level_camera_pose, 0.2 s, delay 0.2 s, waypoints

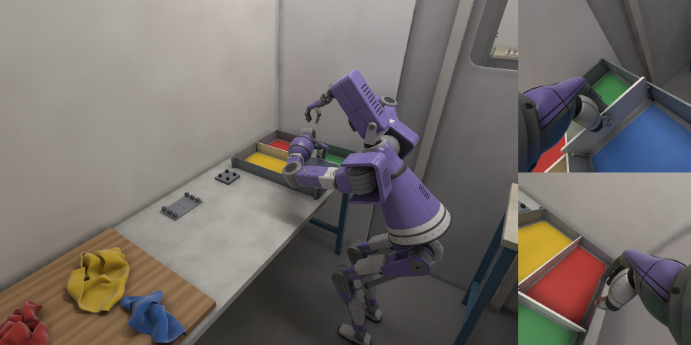R 300 737 1773, 0 100 0, -82 0 57, 34, tips 15 22 125, 21 71 126, 4 72 126, -13 72 122. L 324 884 1545, 3 100 2, -75 4 -66, 0, tips 15 -38 124, 20 -53 125, 5 -51 125, -13 -48 121. Base. Camera 1760, -1 52 85, 100 2 0
R575684693500600500418500557034t500500500i500500500m500500500r500500500 L581721636503600502425504434000t500500500i500500500m500500500r500500500 B500500500

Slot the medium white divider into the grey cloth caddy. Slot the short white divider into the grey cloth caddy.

Rt500501500i500499500m500499500 L581726637503600501426503433000t503467483i500521490m500508496r501504498 B501500500
